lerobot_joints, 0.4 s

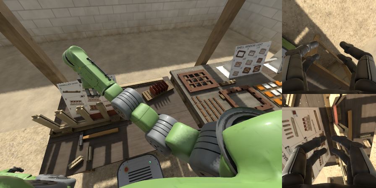R joints -37 49 39 24 119 150 -14, 547 164 1038, -2 -1 -100, -98 17 2, 12, tips 18 -14 146, 18 14 147, -18 14 146, -18 -14 146. L joints 72 20 11 67 146 108 -61, 243 692 755, 5 14 -99, 70 70 13, 50, tips 18 33 147, 18 -33 146, -18 -33 146, -18 33 147. Torso joints 700. Base. Head -14 53. Camera 105 -14 1539, 59 -15 -80, -24 -97 0
{"right_j1.pos": -37.5, "right_j2.pos": 49.2, "right_j3.pos": 39.1, "right_j4.pos": 24.0, "right_j5.pos": 118.7, "right_j6.pos": 149.8, "right_j7.pos": -14.1, "right_grip.pos": 9, "right_thumb_x.pos": 18.5, "right_thumb_y.pos": -13.8, "right_thumb_z.pos": 146.3, "right_index_x.pos": 18.4, "right_index_y.pos": 13.8, "right_index_z.pos": 146.7, "right_middle_x.pos": -18.4, "right_middle_y.pos": 13.9, "right_middle_z.pos": 146.4, "right_ring_x.pos": -18.4, "right_ring_y.pos": -13.7, "right_ring_z.pos": 146.5, "left_j1.pos": 71.9, "left_j2.pos": 19.8, "left_j3.pos": 10.7, "left_j4.pos": 67.0, "left_j5.pos": 145.7, "left_j6.pos": 107.8, "left_j7.pos": -61.0, "left_grip.pos": 40, "left_thumb_x.pos": 18.4, "left_thumb_y.pos": 33.0, "left_thumb_z.pos": 146.6, "left_index_x.pos": 18.4, "left_index_y.pos": -33.0, "left_index_z.pos": 146.3, "left_middle_x.pos": -18.4, "left_middle_y.pos": -32.9, "left_middle_z.pos": 146.4, "left_ring_x.pos": -18.4, "left_ring_y.pos": 33.1, "left_ring_z.pos": 146.5, "t1.pos": 700.4, "forward.pos": 0.0, "left.pos": 0.0, "turn_left.pos": 0.0, "pan.pos": -14.1, "tilt.pos": 52.6}

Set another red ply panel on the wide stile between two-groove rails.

{"right_j1.pos": -26.9, "right_j2.pos": 47.1, "right_j3.pos": 37.7, "right_j4.pos": 27.4, "right_j5.pos": 118.6, "right_j6.pos": 149.3, "right_j7.pos": -9.8, "right_grip.pos": 9, "right_thumb_x.pos": 18.5, "right_thumb_y.pos": -14.5, "right_thumb_z.pos": 146.6, "right_index_x.pos": 18.4, "right_index_y.pos": 14.3, "right_index_z.pos": 146.8, "right_middle_x.pos": -18.4, "right_middle_y.pos": 14.3, "right_middle_z.pos": 146.5, "right_ring_x.pos": -18.4, "right_ring_y.pos": -13.5, "right_ring_z.pos": 146.6, "left_j1.pos": 71.9, "left_j2.pos": 19.8, "left_j3.pos": 10.7, "left_j4.pos": 67.0, "left_j5.pos": 145.7, "left_j6.pos": 107.7, "left_j7.pos": -61.0, "left_grip.pos": 40, "left_thumb_x.pos": 18.4, "left_thumb_y.pos": 32.9, "left_thumb_z.pos": 146.6, "left_index_x.pos": 18.4, "left_index_y.pos": -33.1, "left_index_z.pos": 146.2, "left_middle_x.pos": -18.4, "left_middle_y.pos": -33.1, "left_middle_z.pos": 146.3, "left_ring_x.pos": -18.4, "left_ring_y.pos": 33.5, "left_ring_z.pos": 146.5, "t1.pos": 700.5, "forward.pos": 0.2, "left.pos": 0.0, "turn_left.pos": 0.0, "pan.pos": -14.1, "tilt.pos": 52.6}
